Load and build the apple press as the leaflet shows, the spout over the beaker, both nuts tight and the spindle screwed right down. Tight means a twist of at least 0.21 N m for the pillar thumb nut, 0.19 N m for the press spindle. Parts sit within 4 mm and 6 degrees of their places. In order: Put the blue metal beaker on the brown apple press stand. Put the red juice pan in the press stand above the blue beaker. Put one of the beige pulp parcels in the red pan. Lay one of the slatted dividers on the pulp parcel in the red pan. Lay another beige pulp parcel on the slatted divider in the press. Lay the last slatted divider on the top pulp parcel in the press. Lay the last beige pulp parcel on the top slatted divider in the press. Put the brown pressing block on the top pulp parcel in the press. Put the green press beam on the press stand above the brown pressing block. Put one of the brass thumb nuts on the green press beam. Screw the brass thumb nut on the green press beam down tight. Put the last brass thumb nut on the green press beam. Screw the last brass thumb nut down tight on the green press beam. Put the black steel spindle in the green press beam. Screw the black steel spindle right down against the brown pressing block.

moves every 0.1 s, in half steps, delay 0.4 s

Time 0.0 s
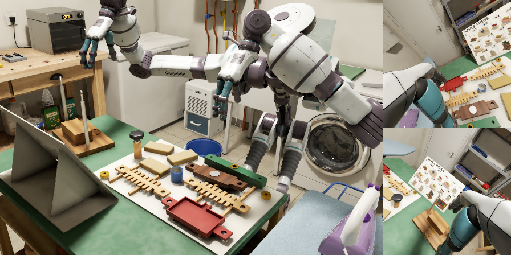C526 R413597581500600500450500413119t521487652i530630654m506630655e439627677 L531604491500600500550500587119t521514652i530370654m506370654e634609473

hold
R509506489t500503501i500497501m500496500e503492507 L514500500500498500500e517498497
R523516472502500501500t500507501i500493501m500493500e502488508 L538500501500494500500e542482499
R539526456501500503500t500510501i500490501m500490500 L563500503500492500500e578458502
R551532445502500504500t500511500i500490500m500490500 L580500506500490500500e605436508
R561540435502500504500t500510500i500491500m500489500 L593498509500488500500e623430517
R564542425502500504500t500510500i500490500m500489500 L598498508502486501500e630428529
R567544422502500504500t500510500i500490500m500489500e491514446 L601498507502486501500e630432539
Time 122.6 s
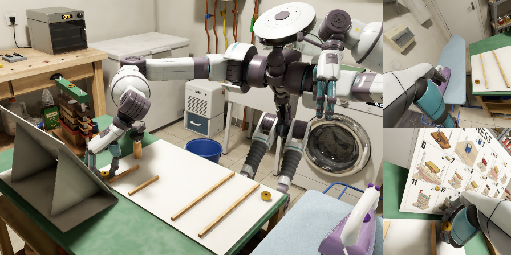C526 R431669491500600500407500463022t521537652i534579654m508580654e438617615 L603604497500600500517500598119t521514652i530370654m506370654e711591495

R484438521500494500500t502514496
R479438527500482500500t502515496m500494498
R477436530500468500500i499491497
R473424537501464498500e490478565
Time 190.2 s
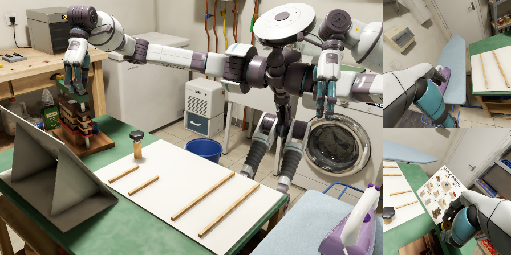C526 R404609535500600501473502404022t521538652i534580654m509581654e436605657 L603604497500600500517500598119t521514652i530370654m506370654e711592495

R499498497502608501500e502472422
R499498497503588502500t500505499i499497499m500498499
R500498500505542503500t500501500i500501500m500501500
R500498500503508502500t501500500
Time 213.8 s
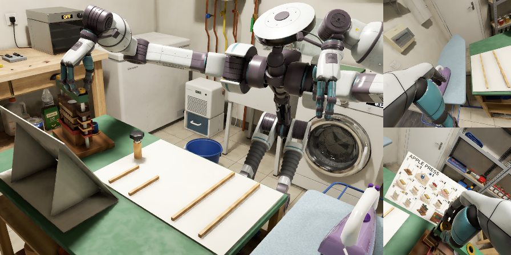C526 R404609535501600500427501432022t520536653i534580655m509577654e436605657 L603604497500600500517500598119t521514652i530370654m506370654e711591495

R502498497503512502500t501500500i500501500m500501500e502488482
R501496498502454501500t501500500
R500498500502412501500t501500500i500501500
R499500502500396500500t500499500i500501500m500500499e499522574
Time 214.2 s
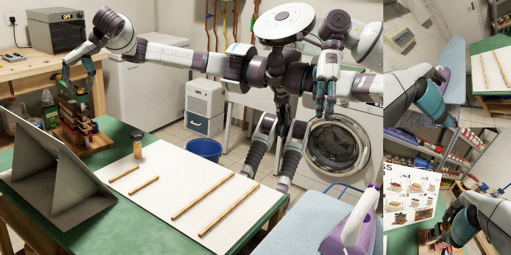C526 R404609535501600499400501498023t520536653i534580654m509578654e436600644 L603604497500600500517500598119t521514652i530370654m506370654e711591495

R499500502498396499500t499497499i500503500m500502499
R499498502497400498500t500494500i500505500m500506500
R497500501497402498500t501496500m500507501
R497502501497404498500m500504501e499508504
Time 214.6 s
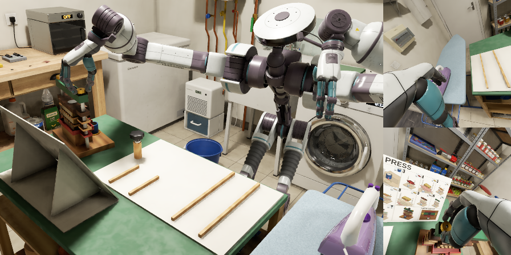C526 R404609535500600501409501459026t520534653i534581655m509580654e436602648 L603604497500600500517500598119t521514652i530370654m506370654e711591495

R497502501498406499500
R497500501499406497500t501503500i500496500m500497500
R497500501499402497500t500507500i500494500m500494500
R498500499499410497500t500510500m500495500e500494425
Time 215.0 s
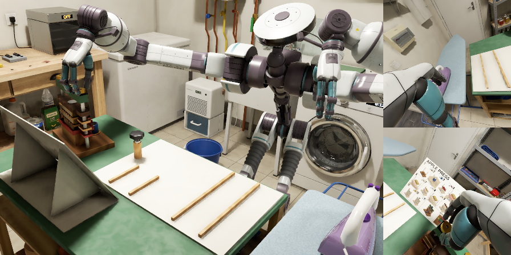C526 R404609535499600501470501405036t521530653i534586655m509587654e436606657 L603604497500600500517500598119t521514652i530370654m506370654e712591495

R499502497499442497500t500504500i500494500m500495500
R501500498501484498500t500497500i500499500m500495500
R502500501503538499500t500501500i500499500m500500499
R501500503503578499500t501507499i499497499m500499499e502502569
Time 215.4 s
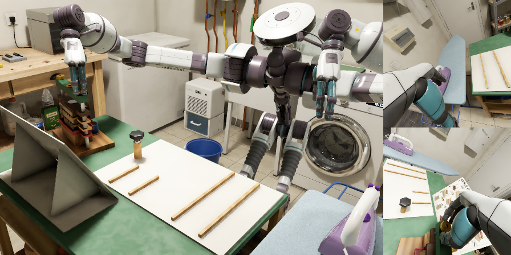C526 R404609535499600500531500405028t521534653i534582655m509582654e435607649 L603604497500600500517500598119t521514652i530370654m506370654e711591495

R499500504500594500500t502513497i499494498m500497498
R502500501497594501500t502514497i499493498m500496499
R503500499499592502500t501511497m500495498
R501498498499592502500t502512497i499492498e504486519
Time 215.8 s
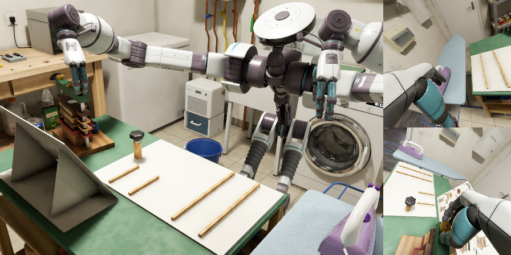C526 R403609535500600501519501402025t521535653i534580655m509579654e435606650 L603605496500600500517500598119t521514652i530370654m506370654e711591495

R501498498499594502500m500495498
R501498498499598502500
R501500498501600503500
R502500497501606503500
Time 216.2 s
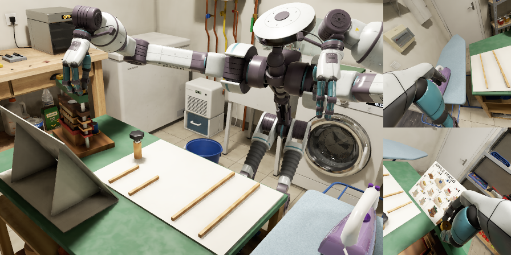C526 R404609535501600501459501409022t520537653i534579655m509579653e436606657 L603604497500600500517500598119t521514652i530370654m506370654e711591495

R501498496502606501500t502511497i499494498m499496499
R501498496503572502500t501504499i499498499m500498499
R501498498503524502500t501500500i500501500m501500500
R500498500503466502500t501500500m501501500
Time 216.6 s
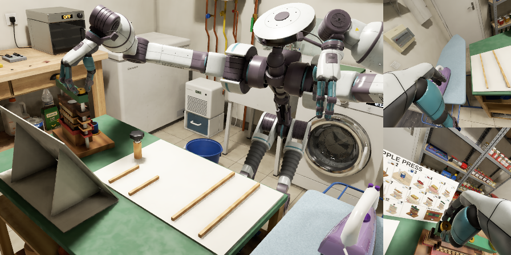C526 R404609535501600499405501470021t520537653i534578655m509578653e436602649 L603604497500600500517500598119t521514652i530370654m506370654e711591495

R499498502502418501500t501500500i500501500m500501500e497516565
R499500502500398500500t501499500i500501500m500501500
R499500504498396499500t500498500i500503500m500502500
R499502502498398499500t500495500i500507500m500506500e502518552 Le500502500
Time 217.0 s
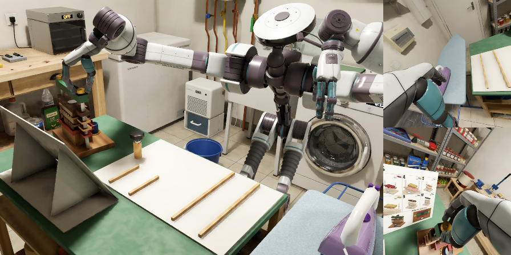C526 R404609535500600500400500496024t520535653i534579655m510579654e436600641 L603605496500600500517500598119t521514652i530370654m506370654e711591495

R497500501497402498500t500496500i500506500m499507500
R497498501498406496500m500504500
R497498501499406497500m500500501
R496500499499404497500t501504500i499498500e498502460
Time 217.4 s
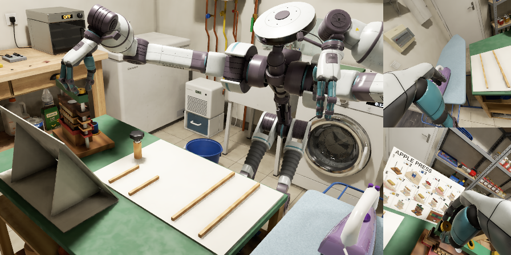C526 R404609535499600501429501430028t521533653i534581655m510582654e436604654 L603604497500600500517500598119t521514652i530370654m506370654e712591495

R496502499499404497500t501506500i499494500m500496500
R498502499499406497500m500494500
R499502497499436497500t500504500i500495500
Rt500501500i500499500m500495500
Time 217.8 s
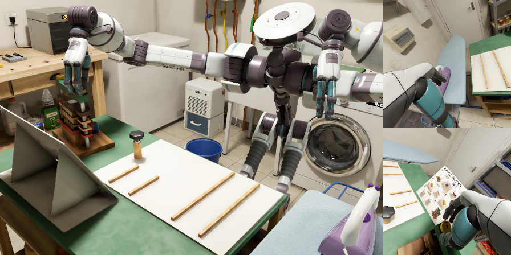C526 R404609535499600501492501400036t521530653i534587655m509587654e435607655 L603604497500600500517500598119t521514652i530370654m506370654e712591495

R502500501501528498500t500501500i500499500m500499500e499498526
R502500504503572499500t500505499i500497499m500498499
R504498505500592500500t501511497i500495498m499497498
R503500502499594502500t502513497i499493498m499495498e505498564
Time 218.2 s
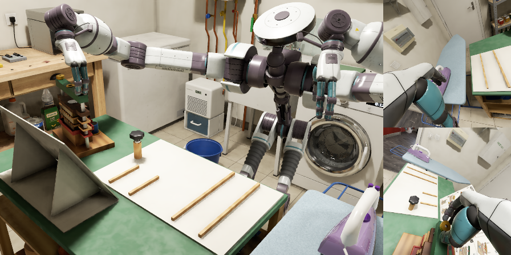C526 R403609535500600499545500411026t521535654i534581655m509581655e435607643 L603605496500600500517500598119t521514652i530370654m506370654e712591495

R503500499499594502500t502511497
R501500498497594501500m500494498
R501500498497592501500t502511497
R503500499499596502500e501480481
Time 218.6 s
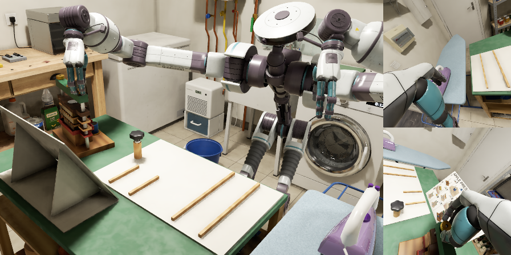C526 R404609535500600501495501400022t520537653i534580654m509579654e435607652 L603604497500600500517500598119t521514652i530370654m506370654e712591495

R502500497501600503500
R502500497502604501500
R501500496502608501500m500496499e502472417
R501498496503580502500t501505499i500497499m500498499
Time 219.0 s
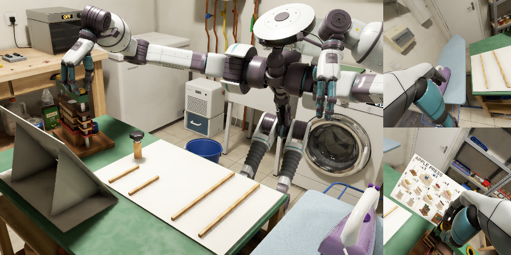C526 R404610535501600500433501426022t521537653i534579654m509578654e436606657 L603604497500600500517500598119t521514652i530370654m506370654e711591495

Rt501500500i500501500m500501500
Rt501500500
R500500500t501499500i500501500
Ri500501500m500501500
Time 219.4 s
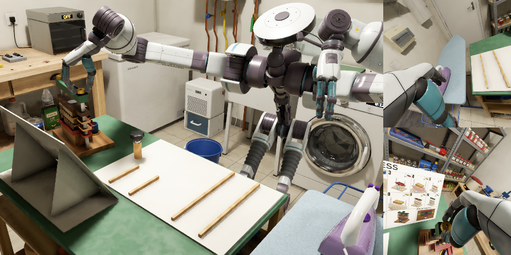C526 R404609535501600499400501497022t520536653i534579654m509579654e436600643 L603604496500600500517500598119t521514652i530370654m506370654e711591495

Rt501499500i500502500
Rt501496500i500505500m500505500
R500500500500496500500t501495500m500506500
R499500502500460500500
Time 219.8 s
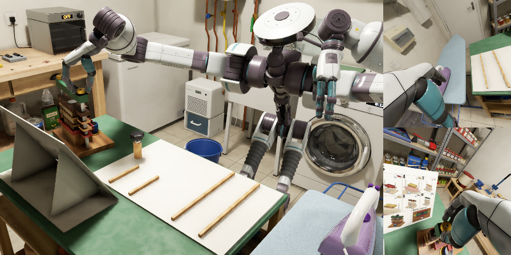C526 R404609535500600500400500500025t520535653i534580654m509580654e436599641 L603604497500600500517500598119t521514652i530370654m506370654e711591495

R499500502500416500500m500502500
R498500506498398499500i500501500e498524578
R498500506498396499500
R498500503497400498500
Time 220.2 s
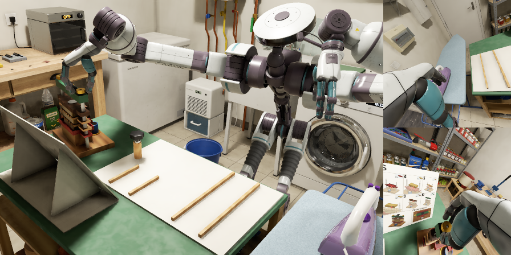C526 R404609534500600500400500495034t521531653i534585654m509585654e436599641 L603604496500600500517500598119t521514652i530370654m506370654e712591495

R497500501497402498500e502514530
R496500499497404498500
R496500502497406498500
R497500501498406496500t500502500i500499500m500498500
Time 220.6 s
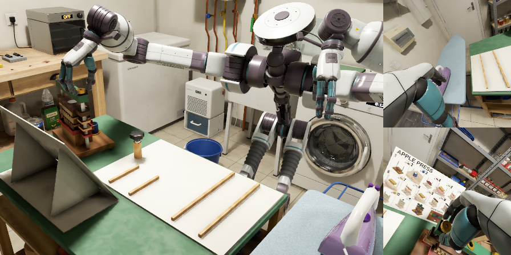C526 R404610535500600502437501423036t521530653i534586654m509586654e436605656 L603604497500600500517500598119t521514652i530370654m506370654e712591495

R497500501499404497500t500505500i500495500m500495500e498496441
R499500497499408497500t500509500i500492500m500492500
R499498497501440498500t500504500i500496500m500496500
R501502498501480498500t500503500i500501500m500499500
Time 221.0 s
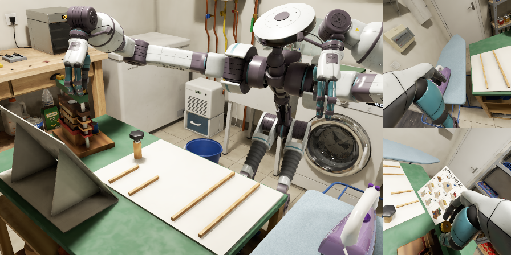C526 R404609535499600501494501400036t521530653i534586654m509586654e436607656 L603604497500600500517500598119t521514652i530370654m506370654e711591495

R501500503501532498500t501502499i499500500
R501500503501576498500t501507498i499497499m500497499
R503498502500594500500t502511497i499494499m500495498e503500574
R504498501499594502500i499494498m500495498
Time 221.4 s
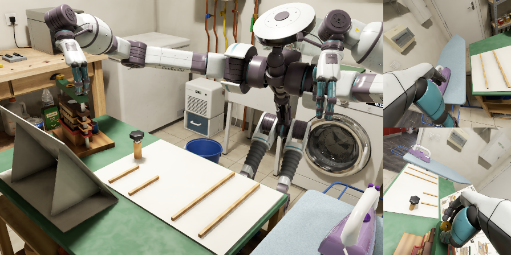C526 R403609535500600500546500411025t521535653i534580654m509580654e435606644 L603605496500600500517500598119t521514652i530370654m506370654e711591495

R503498499499592502500t501510498i499494499
R501500498499594502500m500495499
R501498498499594502500t502510498e502488501
R501498498499596502500
